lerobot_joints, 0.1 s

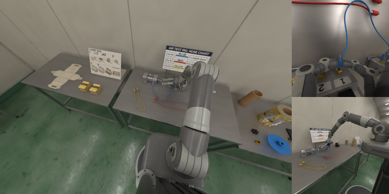R joints 7 65 1 69 9 60 -124, 740 18 47, 2 35 -94, 8 93 35, 6, tips 0 -17 157, 30 126 155, 0 13 159, -30 126 156. Torso joints 881. Base. Camera 9 170 888, 55 11 -83, 19 -98 0
{"j1.pos": 7.3, "j2.pos": 64.7, "j3.pos": 1.2, "j4.pos": 68.5, "j5.pos": 8.8, "j6.pos": 59.7, "j7.pos": -124.2, "grip.pos": 4, "thumb_x.pos": 0.0, "thumb_y.pos": -17.0, "thumb_z.pos": 156.7, "index_x.pos": 30.3, "index_y.pos": 126.0, "index_z.pos": 155.3, "middle_x.pos": 0.0, "middle_y.pos": 12.7, "middle_z.pos": 158.6, "ring_x.pos": -30.3, "ring_y.pos": 126.2, "ring_z.pos": 155.5, "t1.pos": 881.2, "forward.pos": 0.0, "left.pos": 0.0, "turn_left.pos": 0.0}

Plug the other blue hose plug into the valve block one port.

{"j1.pos": 7.2, "j2.pos": 65.6, "j3.pos": 1.1, "j4.pos": 66.4, "j5.pos": 8.3, "j6.pos": 60.9, "j7.pos": -124.1, "grip.pos": 0, "thumb_x.pos": 0.0, "thumb_y.pos": 0.4, "thumb_z.pos": 145.9, "index_x.pos": 30.3, "index_y.pos": 125.6, "index_z.pos": 155.6, "middle_x.pos": 0.0, "middle_y.pos": -15.5, "middle_z.pos": 139.0, "ring_x.pos": -30.3, "ring_y.pos": 126.6, "ring_z.pos": 155.7, "t1.pos": 881.2, "forward.pos": 0.1, "left.pos": 0.0, "turn_left.pos": 0.0}
